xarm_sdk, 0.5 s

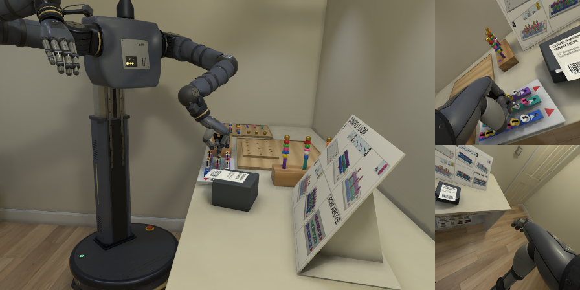R 415 -399 352, 0 0 -100, 98 -18 0, 96, tips 15 -30 113, 21 123 113, 4 124 114, -13 124 110, -29 118 91. L 565 35 83, 0 0 -100, -68 -73 0, 0, tips 21 -44 81, 18 -46 124, 6 -44 75, -10 -40 66, -22 -38 60. Base. Camera 1311 -761 410, -66 70 -26, 72 69 4
right.set_servo_cartesian([415.0, -399.3, 351.6, 180.0, 0.2, 79.8])
right.set_gripper_position(850)
right.move_thumb(14.9, -29.9, 112.7)
right.move_index(21.3, 122.9, 113.3)
right.move_middle(4.2, 124.0, 114.4)
right.move_ring(-12.6, 124.1, 110.0)
right.move_little(-28.9, 118.4, 91.1)
left.set_servo_cartesian([565.0, 35.2, 83.3, 179.9, -0.2, -42.9])
left.set_gripper_position(0)
left.move_thumb(21.4, -44.0, 80.6)
left.move_index(17.6, -45.9, 123.8)
left.move_middle(6.3, -43.6, 74.6)
left.move_ring(-10.0, -40.0, 65.8)
left.move_little(-22.2, -38.4, 59.7)
base.move(0.0, 0.0, 0.0)

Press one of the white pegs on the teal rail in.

right.set_servo_cartesian([414.8, -399.9, 351.5, 180.0, 0.1, 79.8])
right.move_thumb(14.8, -30.2, 112.5)
right.move_index(21.3, 123.4, 112.8)
right.move_middle(4.3, 123.5, 114.2)
right.move_ring(-12.5, 123.9, 110.5)
right.move_little(-29.2, 119.6, 89.8)
left.set_servo_cartesian([566.3, 34.5, 73.0, 179.9, -0.2, -42.9])
left.move_thumb(21.4, -44.5, 80.8)
left.move_index(17.3, -47.4, 124.2)
left.move_middle(6.5, -43.6, 75.2)
left.move_ring(-10.0, -40.0, 65.7)
left.move_little(-22.1, -38.4, 59.6)
